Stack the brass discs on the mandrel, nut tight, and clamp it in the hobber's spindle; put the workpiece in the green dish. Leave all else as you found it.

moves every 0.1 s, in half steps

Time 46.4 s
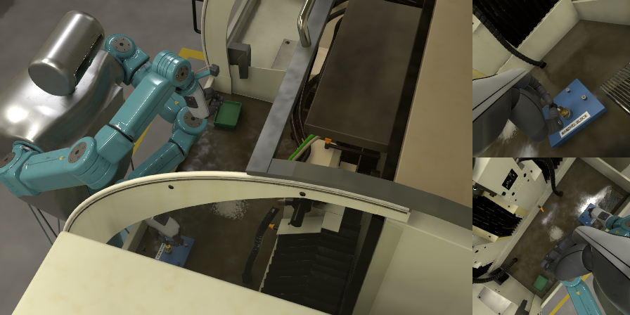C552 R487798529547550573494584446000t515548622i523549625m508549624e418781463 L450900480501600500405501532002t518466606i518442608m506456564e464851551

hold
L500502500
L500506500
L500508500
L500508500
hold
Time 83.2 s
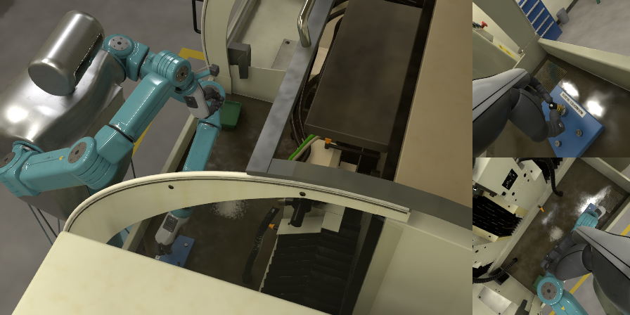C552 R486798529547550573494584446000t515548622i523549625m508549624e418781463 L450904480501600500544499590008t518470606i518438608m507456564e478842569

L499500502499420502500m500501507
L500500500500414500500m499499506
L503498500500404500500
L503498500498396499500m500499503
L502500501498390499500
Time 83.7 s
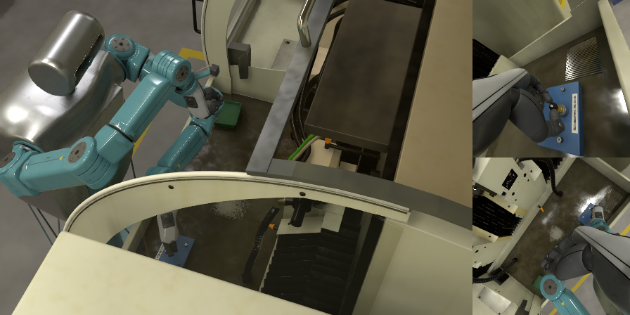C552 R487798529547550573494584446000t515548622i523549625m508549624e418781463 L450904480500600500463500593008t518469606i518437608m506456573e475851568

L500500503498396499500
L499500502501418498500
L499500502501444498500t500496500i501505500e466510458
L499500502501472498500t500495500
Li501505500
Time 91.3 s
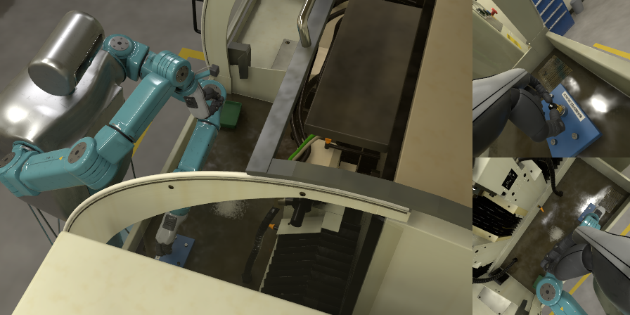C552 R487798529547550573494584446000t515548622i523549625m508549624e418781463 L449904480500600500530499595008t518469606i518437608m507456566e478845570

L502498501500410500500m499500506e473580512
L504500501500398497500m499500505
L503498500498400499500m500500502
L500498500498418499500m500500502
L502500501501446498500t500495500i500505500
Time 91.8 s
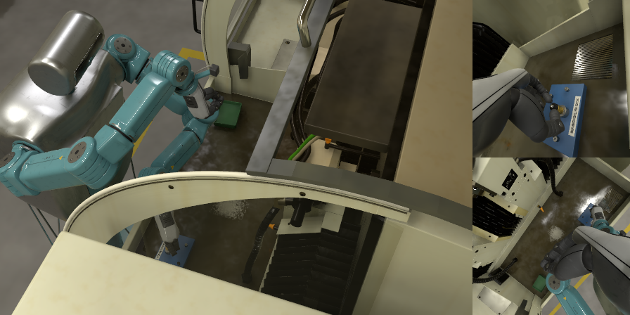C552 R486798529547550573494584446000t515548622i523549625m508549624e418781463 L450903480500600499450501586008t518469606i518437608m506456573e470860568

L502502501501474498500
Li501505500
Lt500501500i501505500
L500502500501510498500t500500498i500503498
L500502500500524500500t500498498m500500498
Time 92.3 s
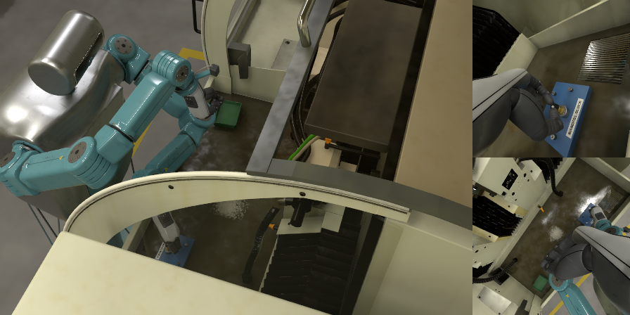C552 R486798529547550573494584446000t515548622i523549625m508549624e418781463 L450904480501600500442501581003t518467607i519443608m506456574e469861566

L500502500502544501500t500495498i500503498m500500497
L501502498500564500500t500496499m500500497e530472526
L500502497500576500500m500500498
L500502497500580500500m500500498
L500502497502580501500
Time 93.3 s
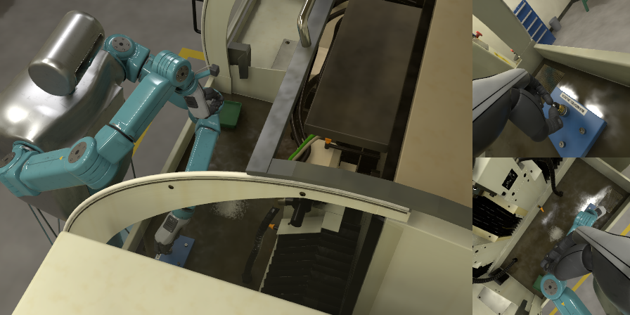C552 R487798529547550573494584446000t515548622i523549625m508549624e418781463 L450903479501600500565500576001t518465606i518442608m506456569e475850566

L496504502500582500500
L495504503500582500500t500496498i501506498m500500498
L495504503502574501500t500495497i501506497
L496502505503558500500i502507497m500500498
L496502505501538498500t500493497i502508496
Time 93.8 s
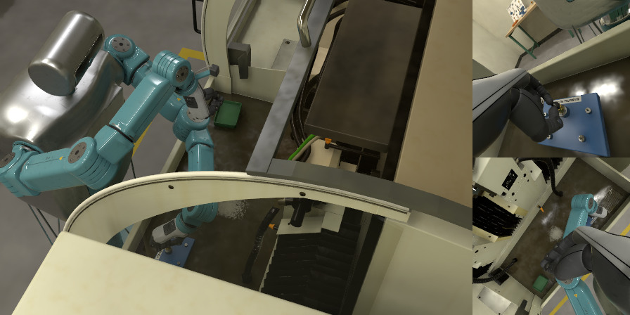C552 R487798529547550573494584446000t515548622i523549625m508549624e418781463 L449903479499600499598501520001t518465606i518442608m506456567e465848550

L499502504501518498500m500500498
Lt500492497i501509495
hold
Lt500491496i501510494m500499498
Lt500495498i501506497m500500499
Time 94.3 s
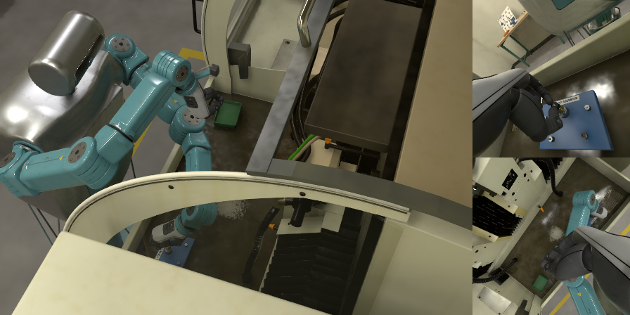C552 R487798529547550573494584446000t515548622i523549625m508549624e418781463 L449903479499600499599501512001t518465606i518442608m506455564e463847547

L500504503t501500500i501501500m500500501
L500504503503490500500t500501500i500499500
L500504503503468500500t500502500i500498500m500500501
L502504504501442498500t500503501i500497500e543514562
L503504502500418500500t501504501i500497500
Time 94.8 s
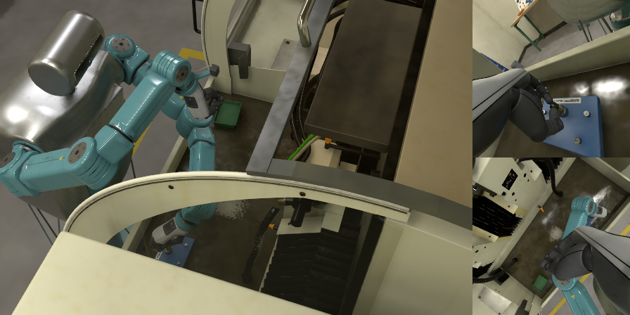C552 R487798529547550573494584446000t515548622i523549625m508549624e418781463 L449904479501600500591499541005t518468606i519440608m506456565e467849554

L502500501500404500500t500502500i500497500
L502500501499404502500e542498573
L500500503499410502500e528502558
L499500502499410502500m500501504e508528545
L499500502499410502500m500500506
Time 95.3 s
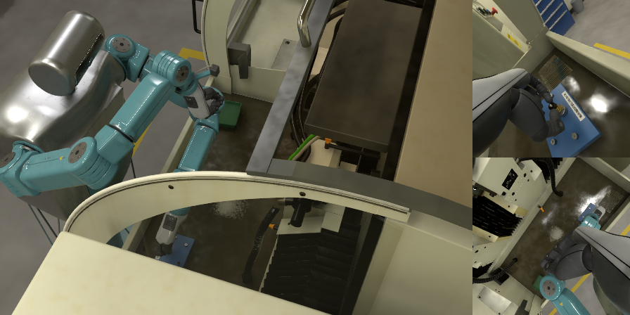C552 R487798529547550573494584446000t515548622i523549625m508549624e418781463 L450904480500600500528500596007t518469606i518437608m506457568e476852571

L502498501497418500500m500500506
L503498500498434499500t500499501i500501500m500500505
L501498498500460500500t500495501i500505500
L500500500500484500500t500495500m500500502
Li500505500
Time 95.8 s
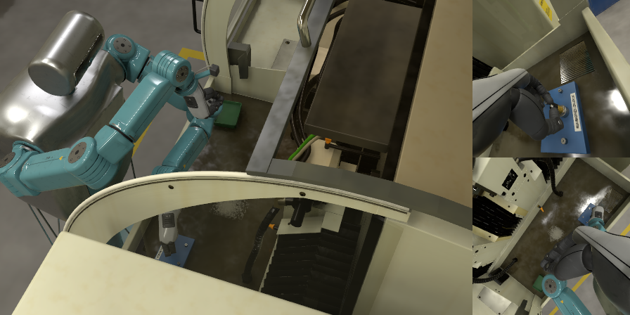C552 R487798529547550573494584446000t515548622i523549625m508549624e418781463 L450904480500600499488501599002t518466607i518441608m506457574e474857572

L499502502500502500500t500502499i500501499
L500502500500516500500t500498498i501505497m500500499
L501502498500536500500t501493496i502509495m500500497
L501502498500556500500t501489495i502510495
L498502499500570500500m500500497
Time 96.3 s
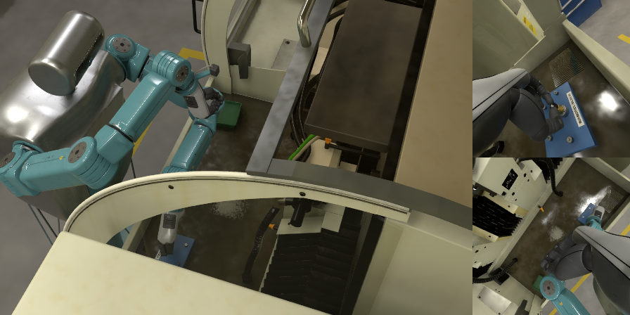C552 R487798529547550573494584446000t515548622i523549625m508549624e418781463 L450904480500600499519501598002t519466606i519442608m506456571e475854573

L498502499502578501500t500489495i502511494m500500497
L497502500502582501500m500500497
L497502500500582500500m500500497
L497502500500582500500m500500497
L496504502500582500500
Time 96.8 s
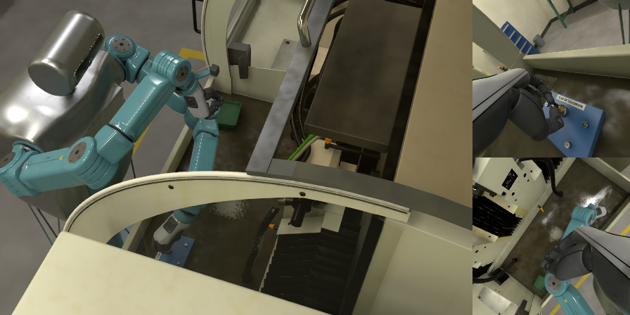C552 R487798529547550573494584446000t515548622i523549625m508549624e418781463 L449904479500600499580500559001t520465606i520442608m506456567e473851563

L496504502500582500500i500512493m500500497e463478428
L498504503500572500500
L499502502501560498500
L499502502503538500500m500499498
L499502502501516498500
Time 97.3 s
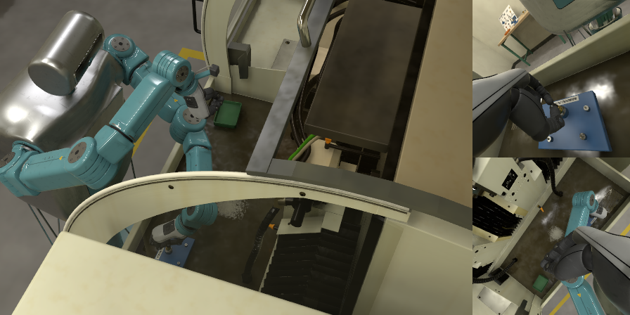C552 R486798529547550573494584446000t515548622i523549625m508549624e418781463 L449904479499600500599501512002t521466606i518442608m506456563e463846548

hold
hold
L500504500t498491495i502511494
L500504500500496500500t499496498i501505498
L500504500500476500500t500501500i500499500
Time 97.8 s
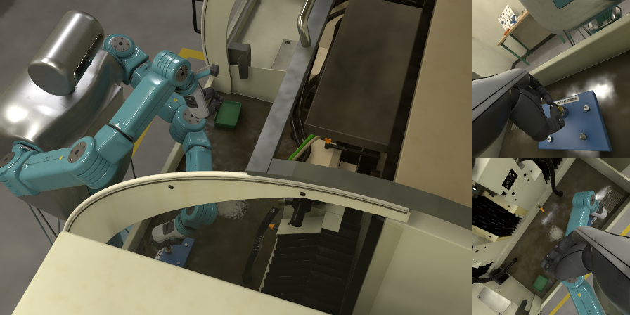C552 R486798529547550573494584446000t515548622i523549625m508549624e418781463 L449904479500600499599500513002t521466606i518442608m506455563e463846548

L500504500500454500500
L503504500500424500500t500502500i500498500e552510574
L504502501500402500500t500503501i499497500
L503500502500402500500t500504502i499497500
L500498503499410502500t500502500i499497500
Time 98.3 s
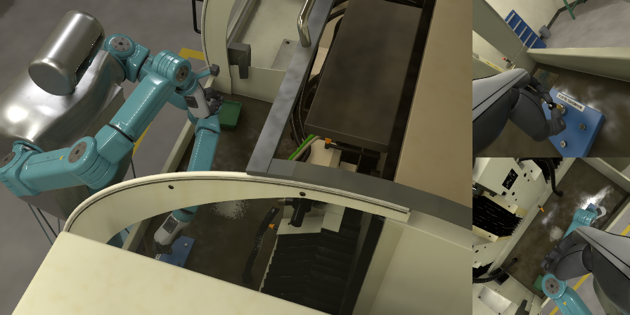C552 R487798530547550573494584446000t515548622i523549625m508549624e418781463 L450904479501600501562499578008t521470607i518438608m506455563e475848565

L499498502499420502500t500500499i500499500e518504542
L499498502499432502500t499499499i500499500m500501504
L500500500499452502500t497494500i501505500m500501512
L500500500499476502500t497495500
Lt498496500i500506500
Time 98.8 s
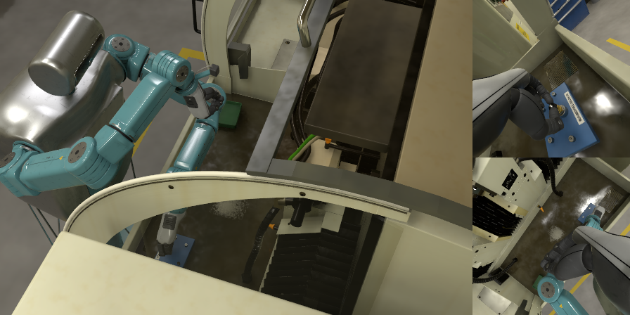C552 R486798529547550573494584446000t515548622i523549625m508549624e418781463 L450904480500600500522500597002t518466607i518441609m507457574e477849571

L500500500500502500500t500501499i500502498
L501500498500508500500t501496497i501506496m500500498
L500500497500520500500t501490494i502510493m500500497
L498500499500536500500t501488494i502511494m500500497
L498500499500552500500t501487493i503512493m500500497
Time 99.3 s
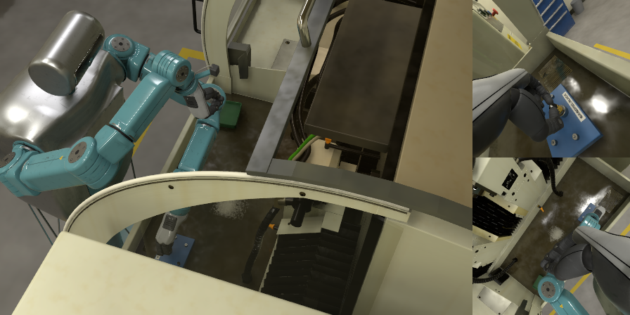C552 R487798529547550573494584446000t515548622i523549625m508549624e418781463 L450904479500600500541500591002t519466606i518442608m507456571e477848570

L498500499500562500500i503513493m500500497
L497500500500566500500m500500497
L498500499500566500500t500487493m500500497
Ri497482490 L501500498500566500500
L501502498500566500500i497511493m500500497
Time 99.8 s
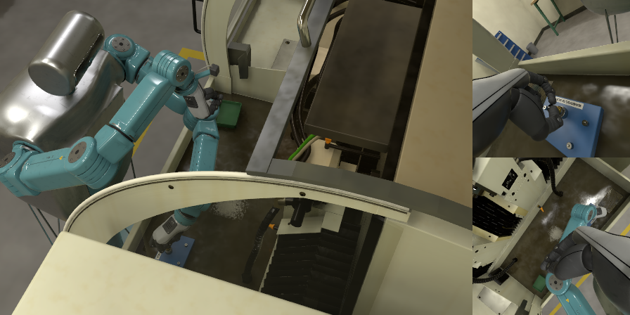C552 R486798529547550573494584446000t514550621i521544623m507548624e418781463 L449904480499600500586501552000t520464605i524445607m507456567e472849561

L500502500498566499500
L500502497498560499500t500488494i499512493m500500497
L501502498501546498500
L501502498501530498500
L501502498501514498500i503513491m500499499
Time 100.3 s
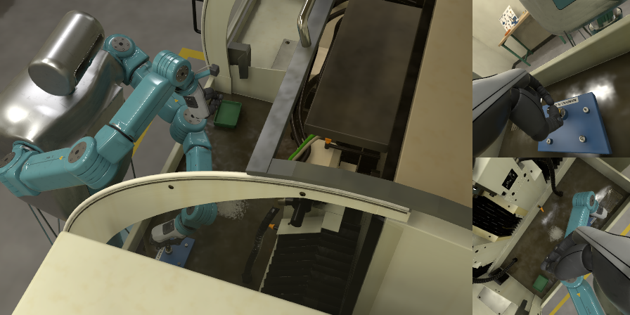C552 R486798529547550573494584446000t514549621i521545623m507549624e418781463 L449904480499600499599501512000t520463606i518444608m507456564e463847548

hold
hold
Lt499491495i503511493
Lt499496498i501505497
Lt500503502i497496503
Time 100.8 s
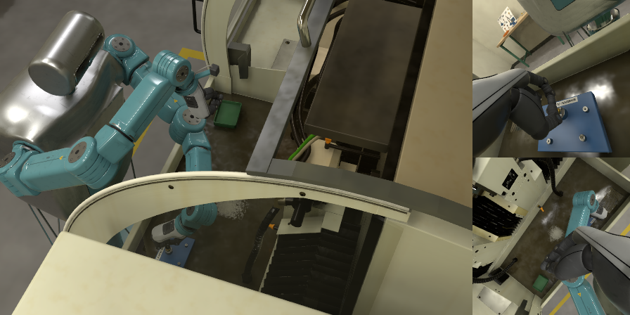C552 R487798530547550573494584446000t514549621i521545623m507549624e418781463 L449904480499600500599501512000t520460603i523449605m507455563e463847547

L500500497t499510504i495488503m500501505
L500488497t499512502i497486502m500500506
L501472498t498508501i497485501m500500506
L509458505i499494500m500500506
L516448512i500499500m500501505e523468516
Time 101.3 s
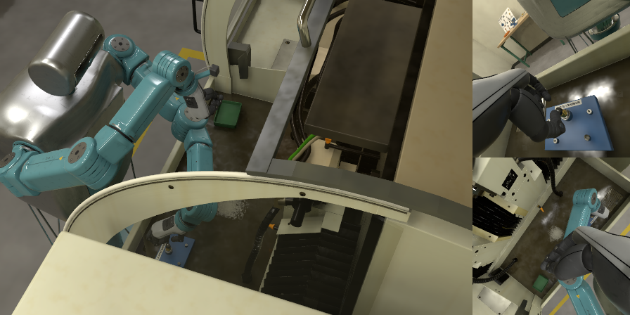C552 R487798529547550573494584446000t514549621i521545623m507549624e418781463 L450897480499600500599501511012t518471606i517432608m507456571e465845548

L525440520i500502500e533454523
L531440525e531454525
L528450519m500500501
L517466514
L508484506
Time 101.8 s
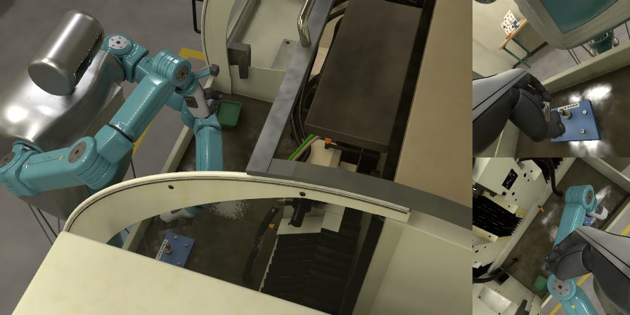C552 R487798529547550573494584446000t514549621i521545623m507549624e418781463 L456884485500600500599500512011t517472607i517434608m507457574e471835553

L503494502
hold
hold
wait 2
B501504505
B504515519
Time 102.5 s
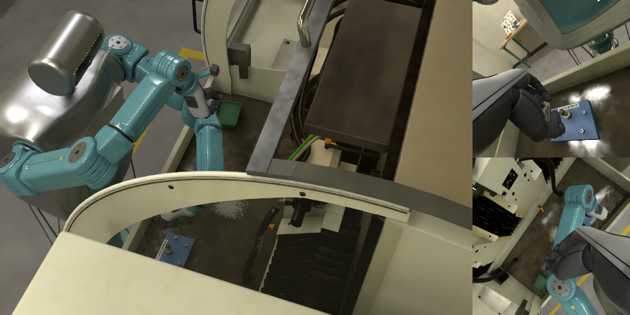C552 R487798530547550573495584446000t514549621i521545623m507549624e419781464 L456884486500600500599500512011t517472607i517434608m507457574e472835554

B507529535
B508536544
B508534541
B506522528
hold
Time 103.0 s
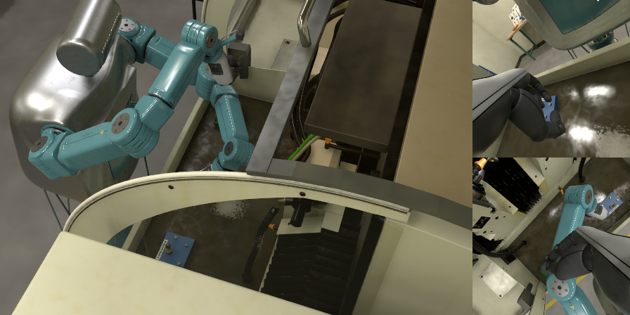C552 R499798561536551578502584445000t514549621i521545623m507549624e440781485 L475884512499600499597501526011t517472607i517434608m507457574e480835582

hold
hold
hold
hold
hold
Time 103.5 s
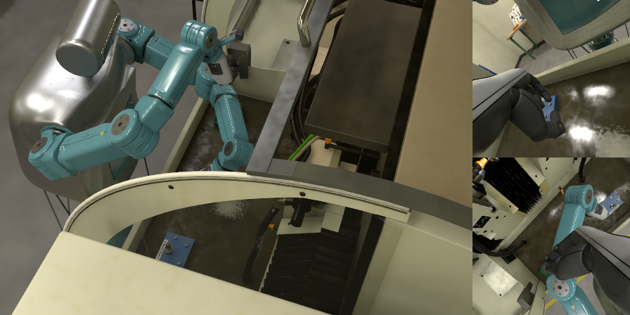C552 R498798560536550578502584446000t514549621i521545623m507549624e439781484 L474884511500600500597501526011t517472607i517434608m507457574e479835581

hold
hold
hold
R489498504502502501500 L506496499500500497500i500501500
R474498507505506504500 L511490499499502492500t500497499i500503499m500500499
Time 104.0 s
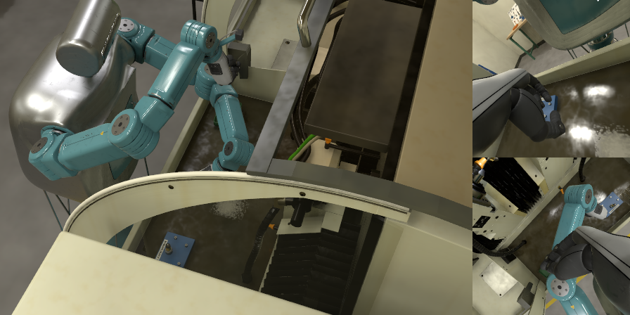C552 R497798560537550579501584446000t514549621i521545623m507549624e439781484 L474884511500600500597500526011t517472607i517434608m507457574e479835581

R449496510510512510500 L523480500498504486500t500499499i500501499m499500500
R426496516514518514500 L534472502497504478500t500499500i500501500
R406508516520524523500 L546460500496506469500t500501500m500500501
R396522510522532530500 L552452502497510465500i500500501
R403536500523536536500 L553450504497510465500
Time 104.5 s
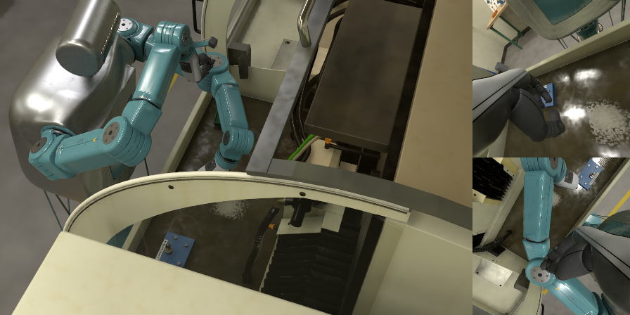C552 R477799563545545577478589461000t514549621i521545623m507549624e435779476 L485875511523597496595478520009t517471606i518436608m506457574e481826582

R418544497523536539500 L549452505496510466500
R435550495524536541500e490514461 L543456506496508469500
R448552495522536543500e491518463 L541460506498508473500e500458510
R459552494522534543500e497524465 L535462507500508474500
R468548495522534543500 L532464508500508474500
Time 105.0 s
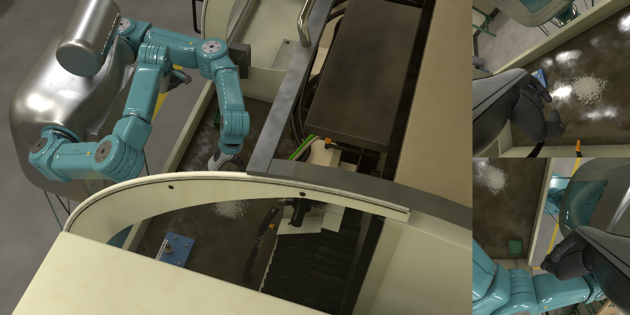C552 R460812562553547570438579494000t514549621i521545623m507549624e432783465 L498863513548587491587453514010t517471606i518435608m506457574e481815584

R478546498522532543500 L531468506499508476500
R486542502524532544500 L529470508499508479500
R492540504525532543500 L528470507498506480500
R496536505525532543500 L527472508498506480500
R505532507526532541500 L527472508499506482500
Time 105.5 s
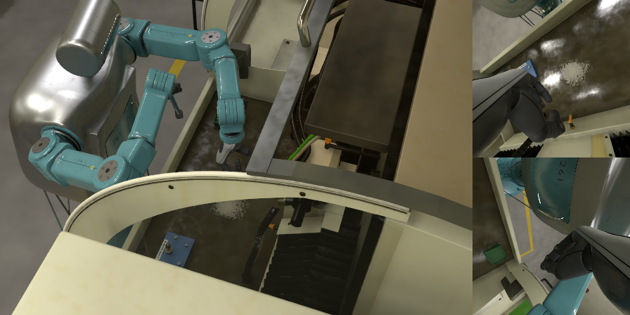C552 R457824562554554565417546531000t514549621i521545623m507549624e433792458 L506854515564576486577437509010t517471606i518435608m506457574e482809588

R511530509528532539500 L527474508499508482500
R518530509528532539500 L525476507499508482500
R524526509528532539500 L525478507499506482500
R529526508527534537500 L526476505498506483500
R538526507528536535500 L526476505498508483500
